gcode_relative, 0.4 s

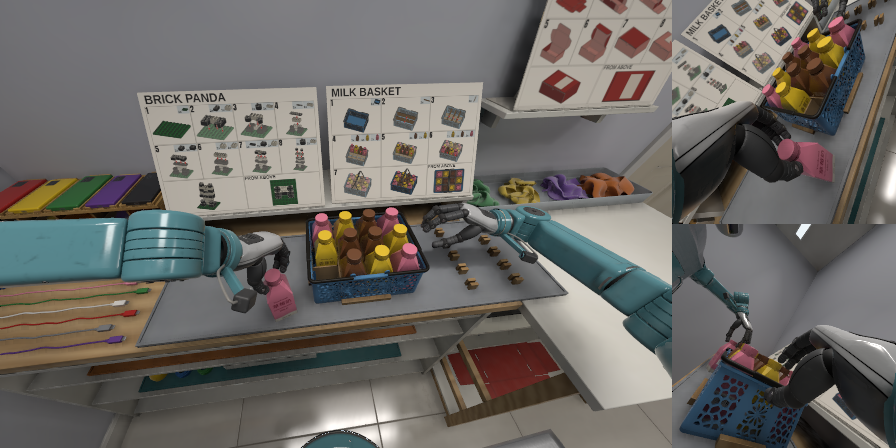R 483 -302 135, 5 84 -55, 24 52 82, 44, tips 15 17 124, 21 76 126, 4 76 125. L 429 64 141, 0 0 -100, -84 54 0, 37, tips 15 -21 125, 21 -73 126, 4 -73 125. Camera 169 -14 517, 71 -13 -69, -18 -98 0

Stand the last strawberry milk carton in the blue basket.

T2 G91 G1 X0.0 Y0.0 Z0.0 A0.0 B0.0 C0.0 S23.6
T2 M100 (thumb) 0.2 -5.0 0.1
T2 M100 (index) 0.0 5.8 0.0
T2 M100 (middle) 0.2 6.5 0.0
